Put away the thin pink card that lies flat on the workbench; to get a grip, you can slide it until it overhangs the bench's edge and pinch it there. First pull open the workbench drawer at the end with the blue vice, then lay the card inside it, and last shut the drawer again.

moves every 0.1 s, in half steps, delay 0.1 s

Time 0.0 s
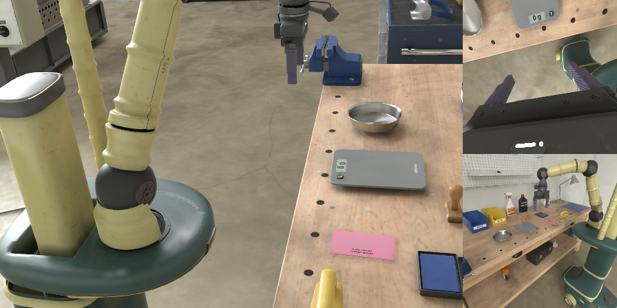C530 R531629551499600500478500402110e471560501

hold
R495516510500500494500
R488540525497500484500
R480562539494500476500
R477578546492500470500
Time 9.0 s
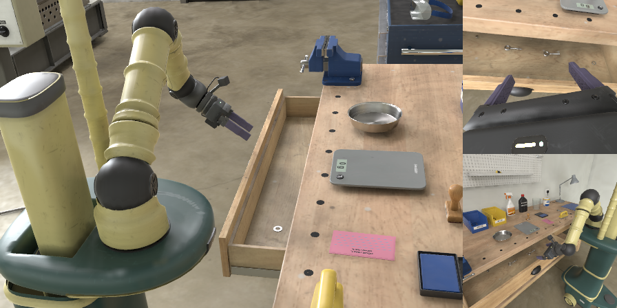C530 R501687592577560479495473404110e453596550

R552462410476494508500
R552464410474494508500
R551466413475492510500
R551468413475492510500
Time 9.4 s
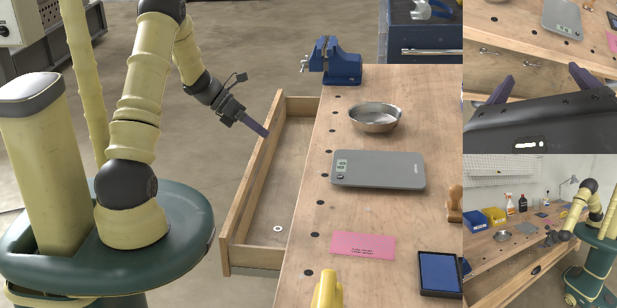C530 R513678570574561472505453412110e459583540

R550468411476492508500
R548466411476492508500
R550464409475492510500
R550464407475494510500
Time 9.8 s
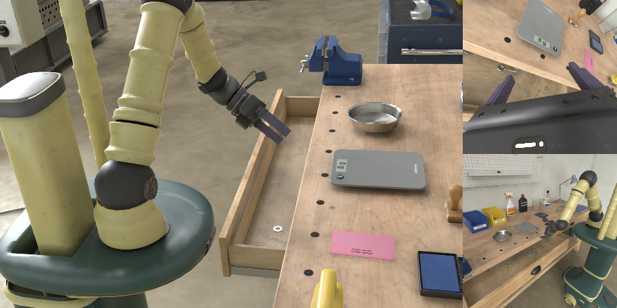C530 R524671551572560466514439422110e465574529

R550466409476492508500
R548468409476492508500
R546472407476490508500
R546478407476490508500
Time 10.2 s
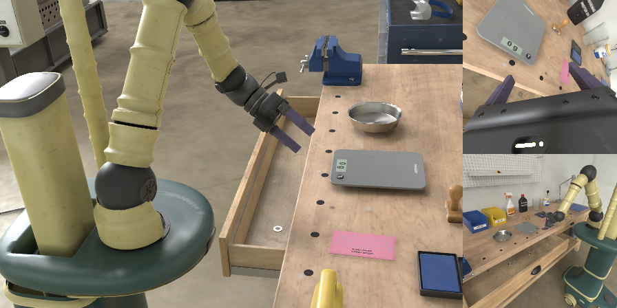C530 R535664530571558459523427436110e469567517

R546484405478488505500
R548490405480488505500
R546498403482486505500
R542504403482486505500
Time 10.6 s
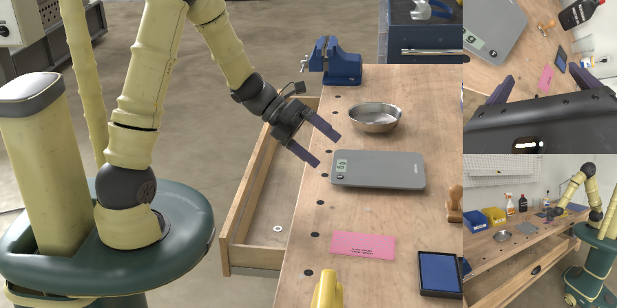C530 R546661509572555457532419451110e472563508

R538510403484484503500
R538516403484484503500
R536522406486484503500
R535522414488484503500
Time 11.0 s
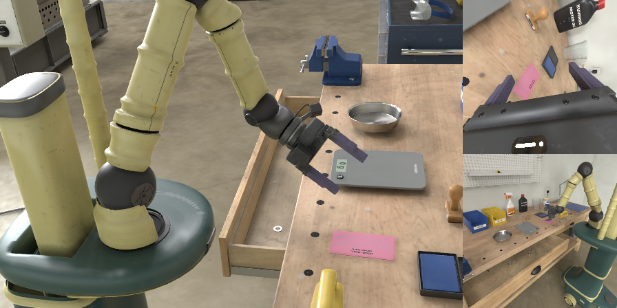C530 R554664488575552459540415465110e478562501

R527522422490486503500
R522520430492486503500
R520516439492488503500
R519512447492490503500
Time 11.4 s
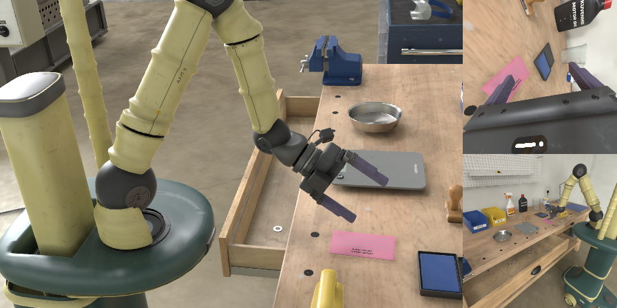C530 R560669471578551464545414476110e488565494

R512508467
hold
R500500500500498500500
hold
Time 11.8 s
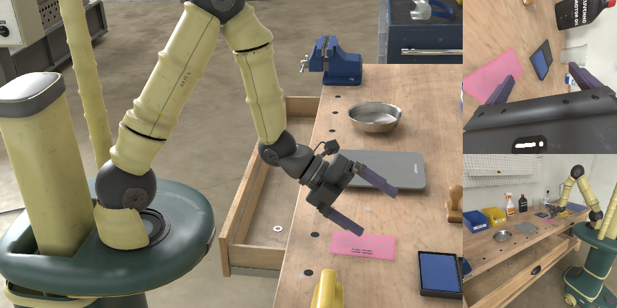C530 R562671465579551465546414480110e493566490

hold
hold
R504508502
R508524501
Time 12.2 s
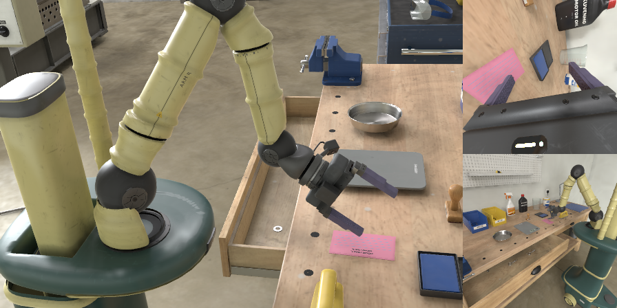C530 R562671465579551466547414480110e493566490

R508530499
R506526500
R504518500
R502512500
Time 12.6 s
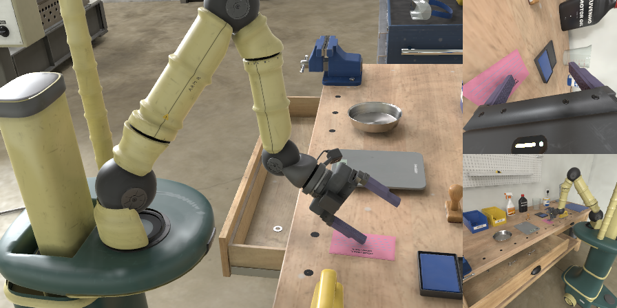C530 R564677465579551466547414480110e498570491

R502508500
R500506500
R490506507500504500500
R479504515500510500500
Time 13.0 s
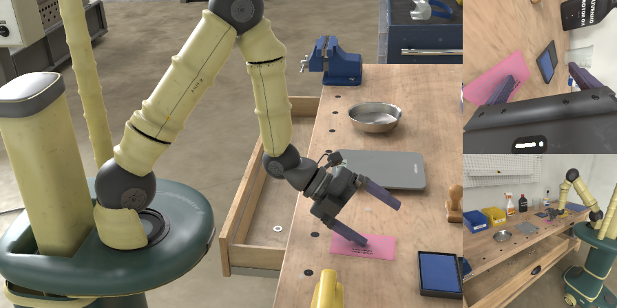C530 R564678465579550465546414480109e501572492

R464504526500514500500
R452506533500518502500
R444506536500522502500
R438504540500524502500
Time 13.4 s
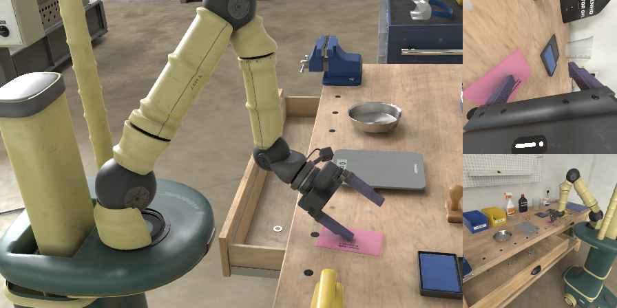C530 R556678471575549456543413475109e497572499

R437504542502524502500
R440506540502524502500
R444506538500522502500
R448506535500520504500
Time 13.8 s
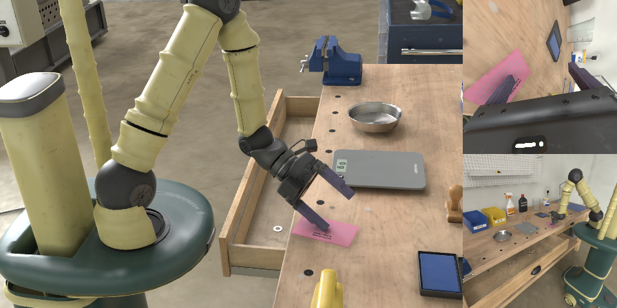C530 R544678479567549444537413468108e490572508

R454504531502518504500
R458506527502516502500
R463506524500514502500
R467504522500512502500
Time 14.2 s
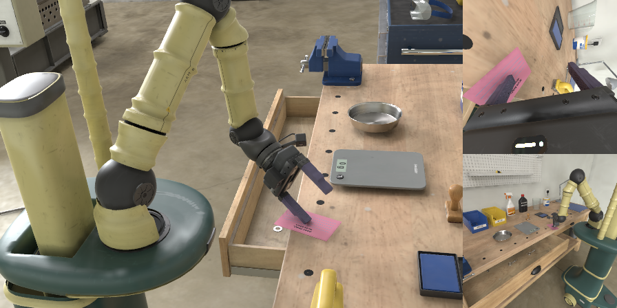C530 R535678485559549436533413464108e485572514

R479504515502508502500
hold
R496506502
hold
R496504502502500504460
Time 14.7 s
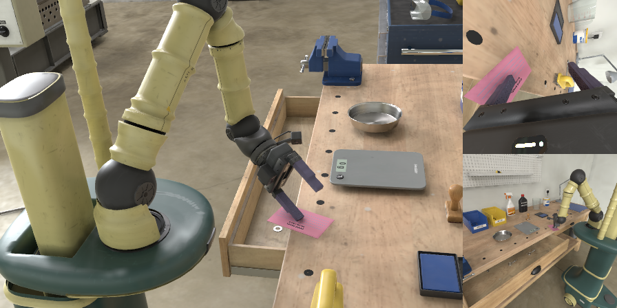C530 R531678487556549433531413462108e484573516

R491496509500500502460
R481486517498500498460
R466488530494500494468
R453500543489500491500
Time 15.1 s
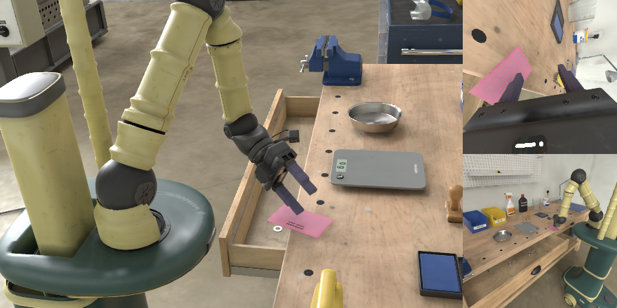C530 R529677489556549433531413462063e482572516

R445508552485500489500
R441508554485502489500
R443512550485502487500
R449522545483500485500
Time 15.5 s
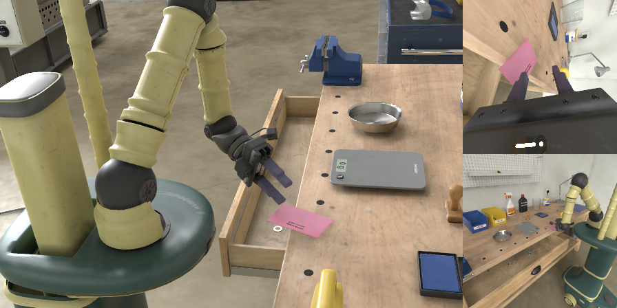C530 R518678500559538429524407471049e476578529

R468540528481500485500
R492556503483500487500
R517548477487500489500
R530524462492500493500
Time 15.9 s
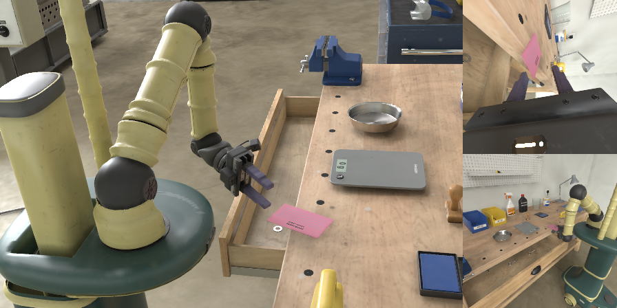C530 R511686506562522425514402483049e473595544

R532508460494500494500
R528504470
R517500483498500498500
hold
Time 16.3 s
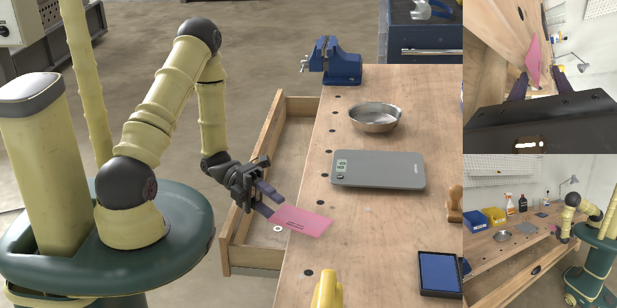C530 R517690498563515424509401489049e477603547

hold
R500500500
R500500500500500500460
R500500500500500500460
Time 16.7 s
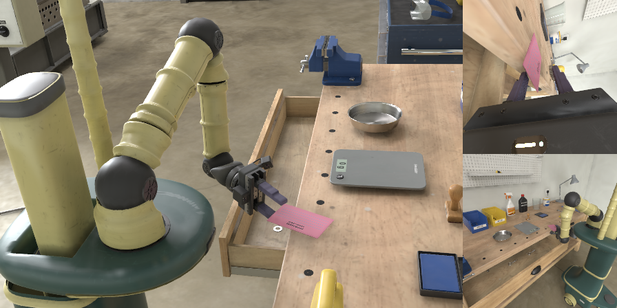C530 R518689497563514424509401489049e478603547

R500500500500500500460
R500500500500500500476
hold
hold
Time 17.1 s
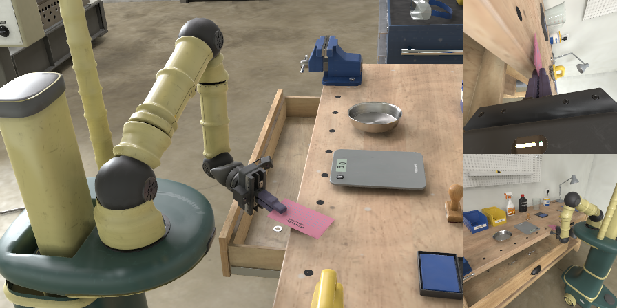C530 R518690497563514423509401489002e478603547

hold
R496484502
R490464505
R483446519502508502500
